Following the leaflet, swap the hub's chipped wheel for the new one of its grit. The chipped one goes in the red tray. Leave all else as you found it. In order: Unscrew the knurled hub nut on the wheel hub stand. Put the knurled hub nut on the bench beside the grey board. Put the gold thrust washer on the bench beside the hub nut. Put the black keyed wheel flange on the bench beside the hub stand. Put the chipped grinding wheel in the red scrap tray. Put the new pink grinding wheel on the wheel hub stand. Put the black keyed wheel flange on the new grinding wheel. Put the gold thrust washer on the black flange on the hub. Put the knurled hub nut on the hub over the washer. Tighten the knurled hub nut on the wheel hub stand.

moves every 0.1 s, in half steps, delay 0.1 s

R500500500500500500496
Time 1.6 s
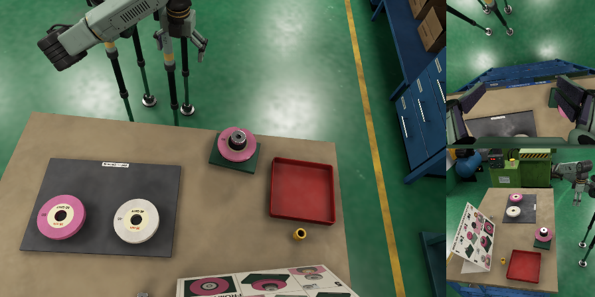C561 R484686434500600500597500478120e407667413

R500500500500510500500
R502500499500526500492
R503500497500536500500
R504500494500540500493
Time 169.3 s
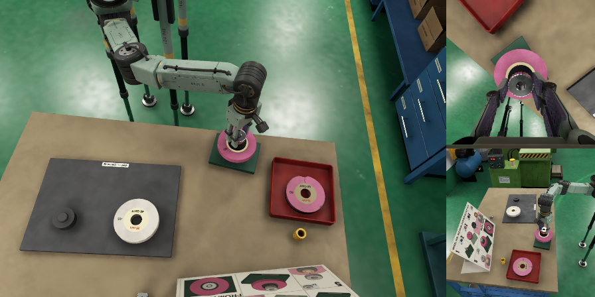C561 R530711377500600500420500439044e453678413

R498504501500540500500e496496500
R498504501501540502500
R498504501503538501500
R498504501503538501500
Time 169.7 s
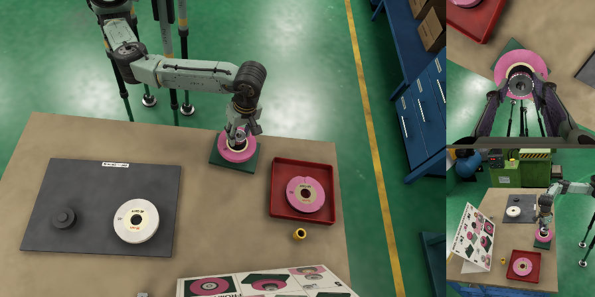C561 R530711377500600499407500464044e452677414

R497504499501542502500
R497504499500562500500e496496500
R497504499500582500500
R497504499500594500500
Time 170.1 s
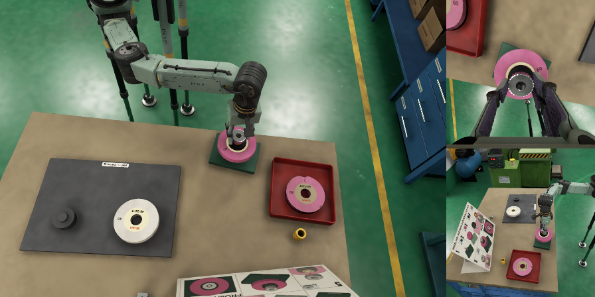C561 R531711377500600500400500493044e452677414

R498504501500596500500e498492501
R498504501502596499500
R498504501502594499500
R497504499501594502500e498498501
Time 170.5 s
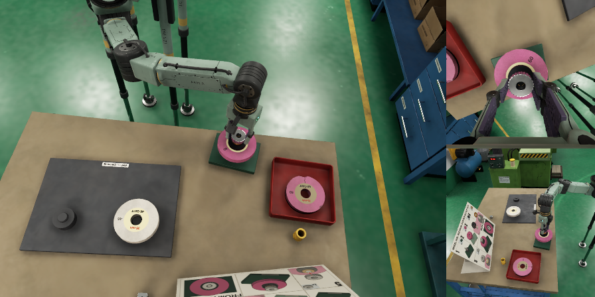C561 R531711377500600500418500558044e452676414

R497504499501594502500
R498504501501594502500e497496503
R498504501500594500500
R496504501500596500500e496496500
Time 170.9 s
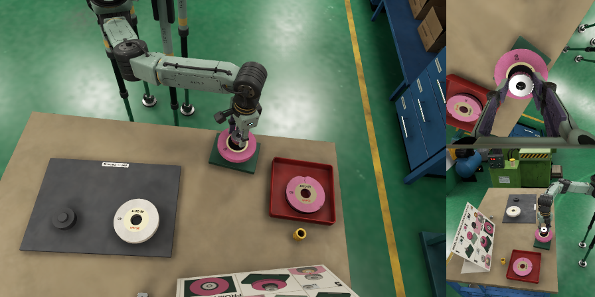C561 R531711377500600500480501598044e452675414

R496504501503596501500
R498504501503594501500e500492504
R499504503501594502500
R499504503500594500500
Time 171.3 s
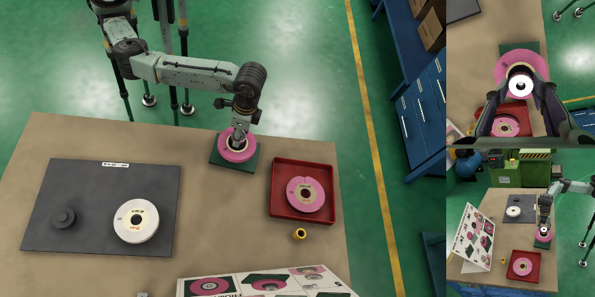C561 R530711376500600499546500589044e452673415

R497506503502596499500e495496498
R497504503502596499500
R499504503503596501500e500492504
R499504503503596501500
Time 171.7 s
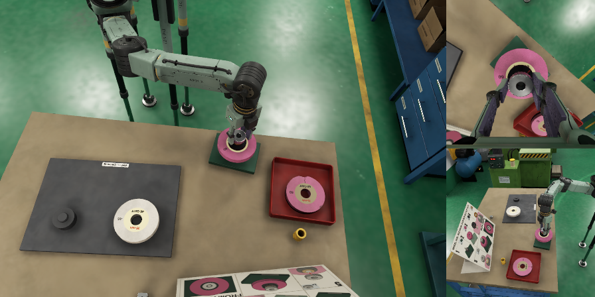C561 R530711376500600499592500539044e452672415

R499504503502594499500
R499504503502596499500e498494501
R501504502502594499500
R501502502500596500500
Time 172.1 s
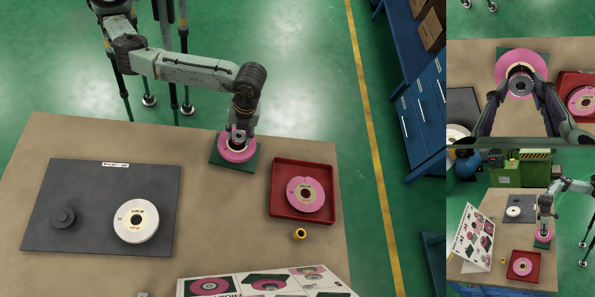C561 R530711377500600500596500473044e452671416

R501502502500596500500e498490505
R501502502500594500500
R500502500500590500500
R500502500500572500500e499492503
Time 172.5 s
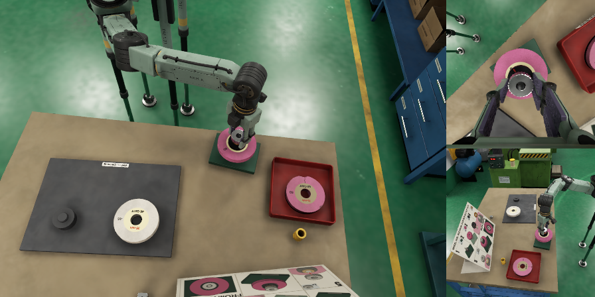C561 R530711377500600500557500418044e452669417

R500504500500548500500
R500504500500524500500
hold
hold
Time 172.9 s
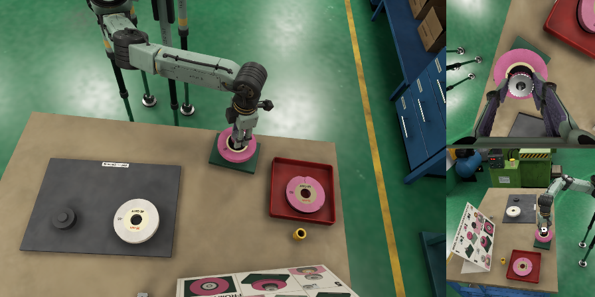C561 R530711377500600500529500404044e452668417

R500502500500500500500
R500500500500500500515
R500500500500500500514
hold
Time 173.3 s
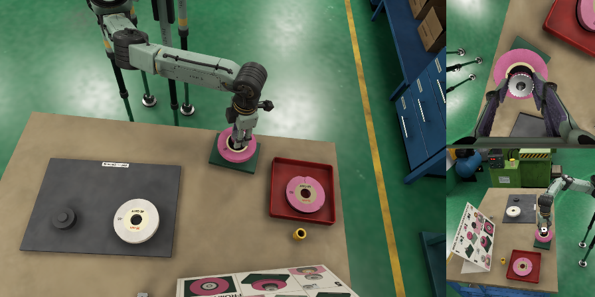C561 R530711377500600500529500404051e452668417

hold
R500500500500496500500
R500500500500484500500
R500500500500466500500
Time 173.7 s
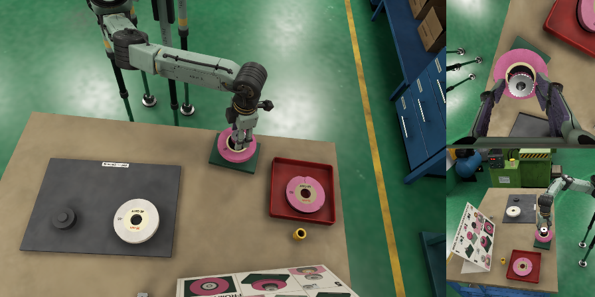C561 R530711377500600500533500406058e452668417

R499500498500436500500e502504499
R499500498500408500500
R500500500500396500500
R500500500500394500500e500508496
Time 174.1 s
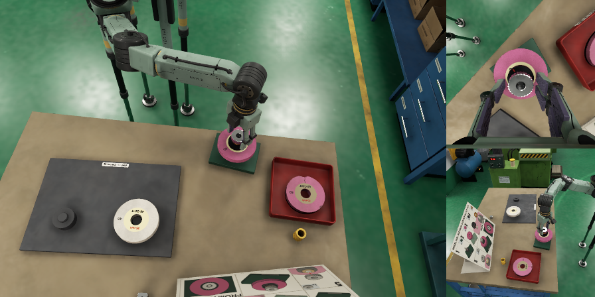C561 R530711377500600500580500440058e452670416

R502500499500394500500
R503498501500394500500
R501502502500392500500e500508496
R500502500500394500500
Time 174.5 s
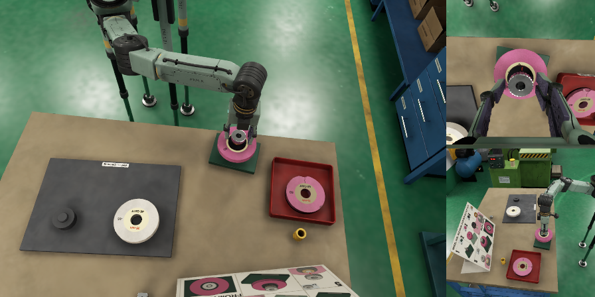C561 R530711377500600500599500512058e452672416

R500500500500392500500e502504499
R500500500500392500500
R500500500498394501500
R500500500500394500500e501504497
